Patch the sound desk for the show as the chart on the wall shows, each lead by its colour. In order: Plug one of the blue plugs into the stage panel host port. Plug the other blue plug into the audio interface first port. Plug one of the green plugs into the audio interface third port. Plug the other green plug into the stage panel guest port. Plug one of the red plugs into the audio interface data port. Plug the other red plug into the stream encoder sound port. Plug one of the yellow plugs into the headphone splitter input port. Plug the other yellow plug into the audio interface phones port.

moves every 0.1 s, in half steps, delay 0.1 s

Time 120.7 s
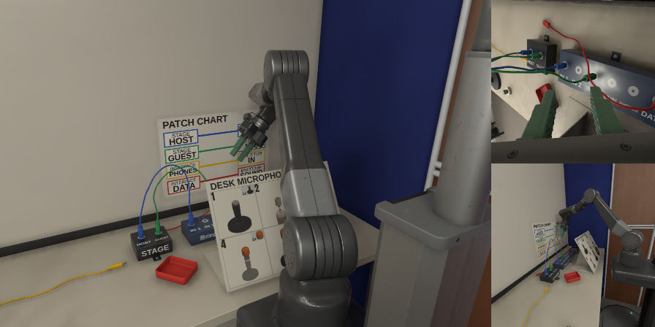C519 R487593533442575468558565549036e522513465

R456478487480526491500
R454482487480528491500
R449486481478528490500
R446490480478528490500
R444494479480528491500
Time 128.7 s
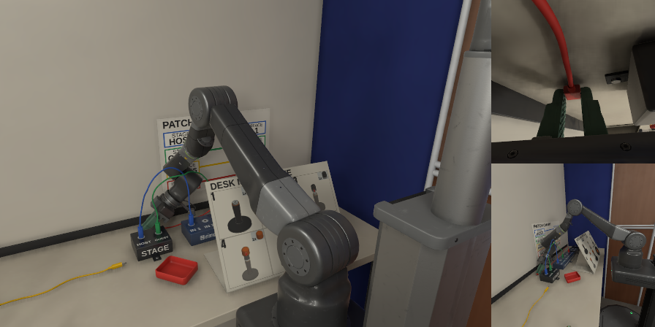C519 R409649506432571480528500404016e478534464

R504454499503496492500
R508450501503494491500
R515450505505494485500
R523454508507494479500
R530458510510492476500
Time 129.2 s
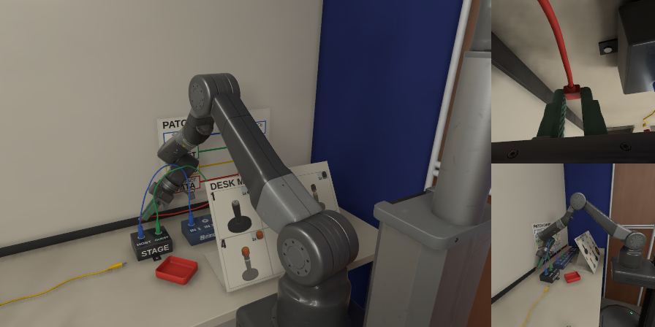C519 R412637507442579480532500405016e479525458

R535458514511492472500
R537458517513492468500
R539460517513490467500
R540462518513492468500
R546466520512492470500
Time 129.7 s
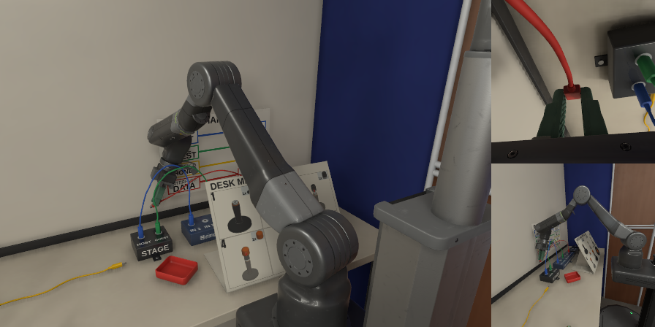C519 R422626512468594487540501408016e480519452

R555470525511492474500
R564474530510494478500
R574484538508496482500
R583490541507498485500
R587494544506498487500
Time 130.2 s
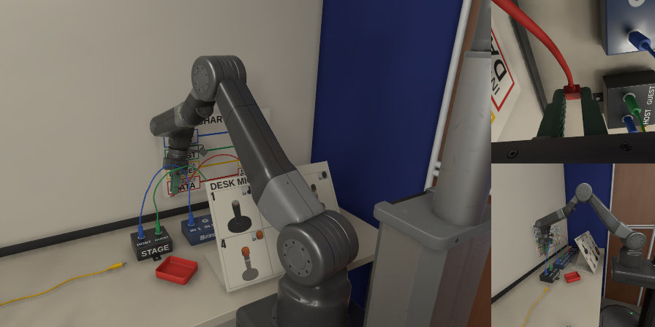C519 R440621521487599494545500410016e485516452

R584494545506498489500
R586496546506498489500
R588496545506498489500
R587496542506498487500
R583496541506498487500
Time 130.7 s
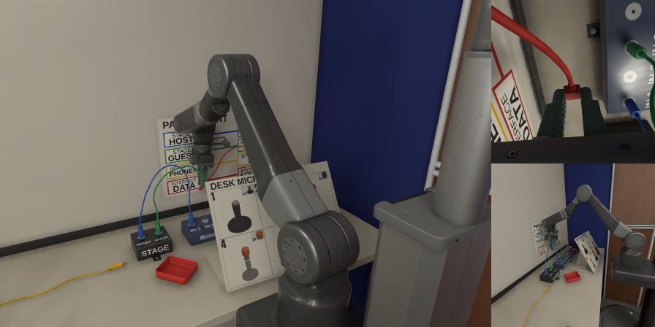C519 R463620533497600499546500411016e493516457

R583496541506498489500
R587498542506498489500
R587498542507498485500
R585500543508498484500
R585500541510498484500
